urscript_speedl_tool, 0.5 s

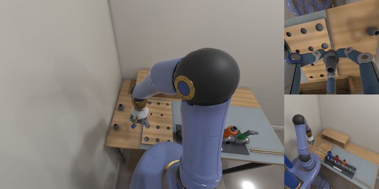R -10 650 321, 1 100 0, -67 0 74, 27, tips 0 -23 145, 19 9 144, -18 9 144. Base. Camera 842, 0 79 62, 100 0 0

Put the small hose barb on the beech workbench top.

speedl(in_tool([0.162, 0.129, 0.110, 0.00, -0.01, 0.08]), a=5)
rq_move(233)
set_thumb([0.000, 0.000, 0.000])
set_index([-0.002, 0.003, 0.001])
set_middle([0.000, 0.000, 0.000])
set_base([0.000, 0.000, 0.000])
